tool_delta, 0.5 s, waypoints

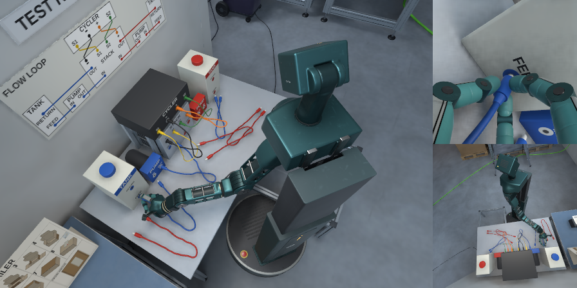R -422 1193 404, -80 39 45, 25 -46 85, 12, tips 0 -15 152, 12 7 152, -12 7 151. Base. Camera 2055, -6 86 50, 100 6 0

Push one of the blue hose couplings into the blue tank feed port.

R507505517500499500508t500526484i469482474m531482474 B500500500
